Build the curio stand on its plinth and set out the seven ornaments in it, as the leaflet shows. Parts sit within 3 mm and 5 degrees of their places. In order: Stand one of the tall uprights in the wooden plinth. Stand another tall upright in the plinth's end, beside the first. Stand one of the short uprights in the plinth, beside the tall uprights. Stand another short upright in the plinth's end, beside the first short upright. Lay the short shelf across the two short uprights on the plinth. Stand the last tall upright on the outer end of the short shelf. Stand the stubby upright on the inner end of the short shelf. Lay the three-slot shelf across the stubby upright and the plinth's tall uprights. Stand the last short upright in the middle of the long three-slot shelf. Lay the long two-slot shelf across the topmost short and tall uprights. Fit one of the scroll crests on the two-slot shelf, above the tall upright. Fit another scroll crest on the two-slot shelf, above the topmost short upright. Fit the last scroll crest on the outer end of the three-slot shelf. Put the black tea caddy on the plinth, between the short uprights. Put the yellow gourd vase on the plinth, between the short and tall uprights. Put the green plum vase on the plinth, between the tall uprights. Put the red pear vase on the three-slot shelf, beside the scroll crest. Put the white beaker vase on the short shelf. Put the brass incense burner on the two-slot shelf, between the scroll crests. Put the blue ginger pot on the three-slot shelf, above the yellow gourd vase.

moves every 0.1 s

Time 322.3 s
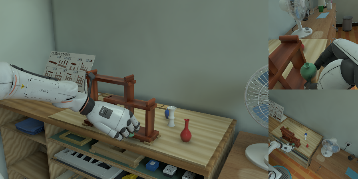C516 R498603463538570560584500446013t522542676i522589678m510564588r486561580l469560572e419531344

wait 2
R500499499
hold
R501500501
R503500504
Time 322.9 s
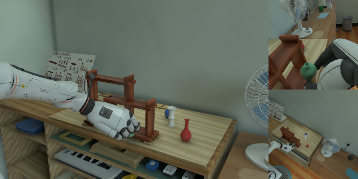C516 R498604464538570560584500446013t522542676i522589678m510564588r486561580l469560572e419531345

R503500505
R503500504
R503499504
R503499504
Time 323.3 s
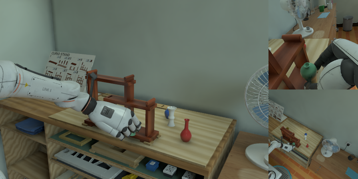C516 R499604466538571560584500446013t522542676i522589678m510564588r486561580l469560572e420531347

R503500504500499500500
R503500504
R503499504
R503499505
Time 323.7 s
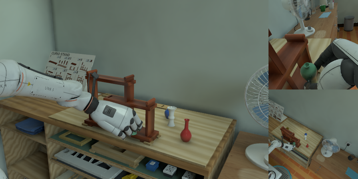C516 R500604468537571560585500447013t522542676i522589678m510564588r486561580l469560572e420530349

R503499505
R503500504
R503500503
R502501501
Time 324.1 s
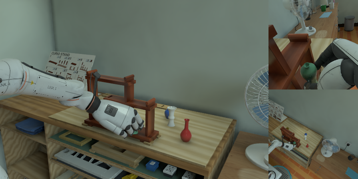C516 R501604470537571560585500447013t522542676i522589678m510564588r486561580l469560572e421530352

R501501500
hold
R500501500
hold
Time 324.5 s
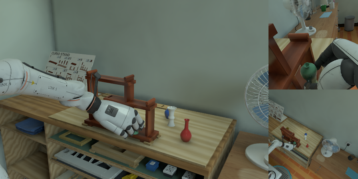C516 R502605470537571560585500447013t522542676i522589678m510564588r486561580l469560572e421530352

R500501499
R500501499
hold
hold
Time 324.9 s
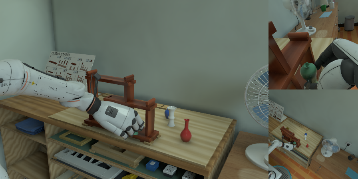C516 R502605470537570560585500447013t522542676i522589678m510564588r486561580l469560572e421530352

hold
R500501500t500511497i501490497
Rt500504499i500497499
R500501499t500499500i500501500
Rt500499500i500501500
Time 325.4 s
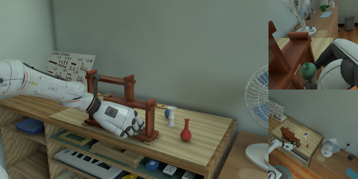C516 R502606470537570560585500447015t522540676i522591678m510564588r486561580l469560572e421530352

Rt500498500i500502500
Ri500501500
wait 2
Ri500501500m500499507r500497504l501497504
R499499498501500499500m500499506r500496506l500498504
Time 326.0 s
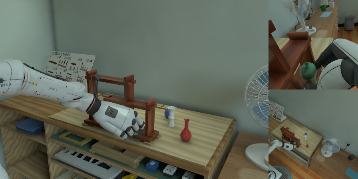C516 R502606470538570560585500447017t522539676i522593678m510563592r486559582l469558575e421530352

R498500495502500498500i500501500m499499510r500498509l501497508
R497500494503500498500m499500506r500499506l501499505
R497500494503500499500m499501506r500500506l500500504
R497500495502500499500m500500503r500500503l500500502
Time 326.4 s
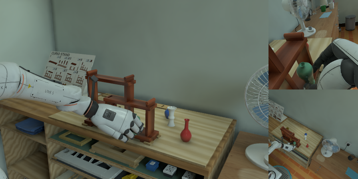C516 R500606468539567563585500447018t522539676i522594678m509562600r486557591l469556581e420530349

R497501494502500498500t499500500m500500503r500500503l500500502
R497501494502500498500m500500503r500500502l501500502
R497501494503500499500m500500503l501500502
R497501494503500499500m500500503r500500501
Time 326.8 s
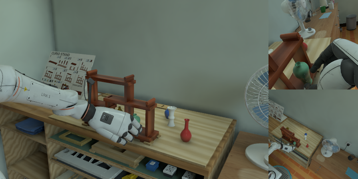C516 R499606466541564566585500447017t521539676i522594678m509562604r486557593l470556584e419531346

R497501494502500498500t500504500i500496500l500499501
R498502495502500498500
R498502496t500504500i500496500
Rt501500500i499499500
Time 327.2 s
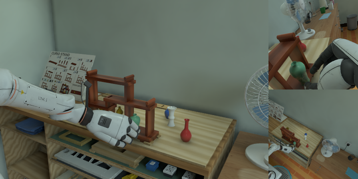C516 R498607464542561567585499447011t521543676i522590678m509562605r486557594l469555584e419531344

Rt500505499i500495499m500500499r500500499l501500499
Rt500503500i500496500m500500501r500500501l501500500
Ri501496500r500500501
R501500499t500502501i500497501r500500501l500500501
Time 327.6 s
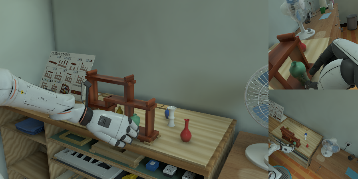C516 R498607464542561567585500447006t522546676i522586678m509562606r486557594l470555584e419531344

Rt500503500i500496500
Rt500504500
Rt500503499i501496499m500500499r500500499
Rt500507498i501492498m500500496r500500496l500501497
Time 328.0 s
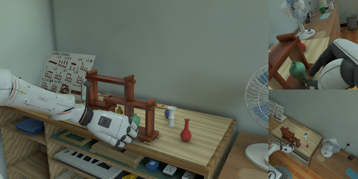C516 R498607464542561567585500447000t522550676i523581678m509562605r486557594l470555585e419531343

Rt500499500i500501500m499500500r500500499l501500500
Rt500503499i500497499m499500500l500500499
R501500501t500507498i501494498m500500497r500501497l500500497
Rt501512497i502488496r500500496l501500496
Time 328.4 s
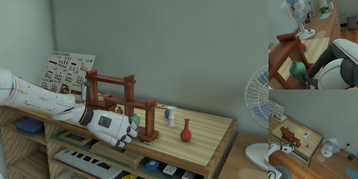C516 R498607464542561567585500447000t522556674i524575676m509562602r486558591l470556581e419531344

R502499503m501500495r500500496l501501496
R503499504t500494502i499508502m500500503r500500503l500500503
R504500504m500500503r500500503l500499503
R504500504i499507502l500499503
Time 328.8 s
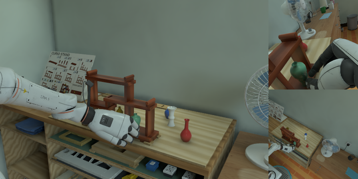C516 R500607466542561567585500447000t522552676i523581677m509562603r486557592l470555583e419531346

R503500504m500500503r500500502l500500502
R503500504t500499501m500500502
R503499504
R504499504
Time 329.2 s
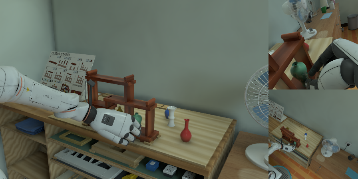C516 R501607468542561567585500447000t521551677i523582678m509562605r486557593l470555584e420531348

R504500503
R503501503
R503500504
R503499504
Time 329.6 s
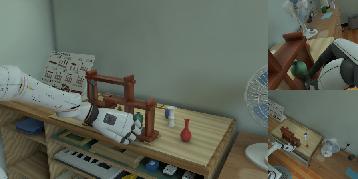C516 R502607470542561567585500447000t522551677i523582678m509562605r486557593l470555584e420530350

R503499504
R502499503
R502499501
R502499500
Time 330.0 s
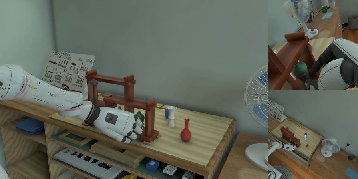C516 R503607471542561567585500447000t521551677i523582678m509562605r486557593l470555584e421530352

hold
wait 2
R500500500
R499500500
hold
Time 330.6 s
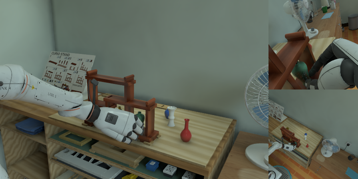C516 R503607471542561567585500447000t522551677i523582678m509562605r486557593l470555584e421530352

R499500500
R498500501
hold
hold
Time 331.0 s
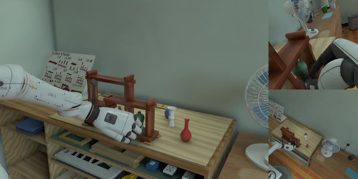C516 R503607471542561567585500447000t522551677i523582678m509562605r486557593l470555584e421530352

R500499500
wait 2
R498500496
R495499492
R491498486
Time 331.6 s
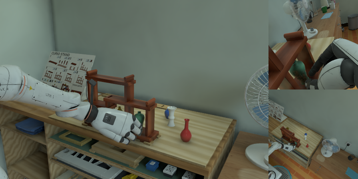C516 R501607469542561567585499447000t522551677i523582678m509562605r486557593l470555584e420530350

R490497482t500499500i500501500
R494495478498499502500
R501492476496498503500t500498500i500502500
R512488476493496504500i499502500
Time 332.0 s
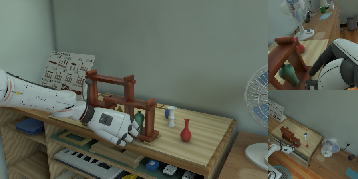C516 R499605460539565565586500449002t521549677i523583678m509562605r486557593l470555584e417532340

R520485477490494505500t500498499i499503500
R524483479489493506500
R525483480489493505500t500497500i500503500
R526484482490493504500
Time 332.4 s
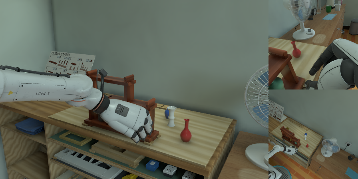C516 R509598450526577558591500459006t521547676i522586678m509562605r486557593l470555584e409534336

R527486485490493504500t500497500i499504500
R529490488492491503500
R532493491494488501500t500497500i499503500
R533494493495487500500
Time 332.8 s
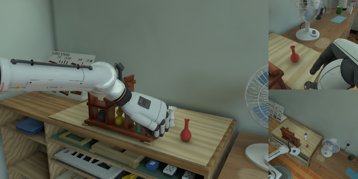C516 R522595446513584552597501474010t521544676i522589678m509562606r486557593l470555584e407533344

R535495494495487499500t500497500i500503500
R535495495496487499500
R535494495496487500500t500497500i499504500
R535494497496487500500
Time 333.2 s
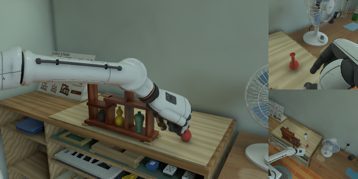C516 R536592443502588548600500495015t521541676i522592678m509562606r486557593l470555584e413530354

R534496500496487499500t500497500i499503500
R530500506497488499500
R526504512498490500500
R522507520499492500500
